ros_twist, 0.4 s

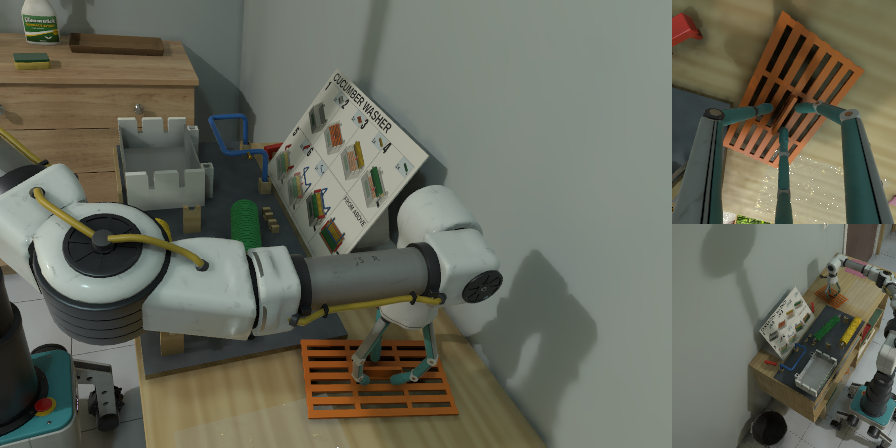R 605 -477 25, 0 7 -100, -27 -96 -7, 39, tips 0 -26 200, 22 13 199, -23 13 200. Base. Camera 245 -869 635, 42 71 -57, 90 -41 16

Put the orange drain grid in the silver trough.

twist: {linear: {x: 0.000, y: 0.000, z: 0.000}, angular: {x: 0.00, y: 0.00, z: 0.00}}
gripper: {position: 0.029}
thumb: {thumb_x: 0.000, thumb_y: 0.013, thumb_z: 0.000}
index: {index_x: -0.010, index_y: -0.006, index_z: 0.000}
middle: {middle_x: 0.012, middle_y: -0.005, middle_z: 0.000}
cmd_vel: {linear: {x: 0.000, y: 0.000}, angular: {z: 0.000}}
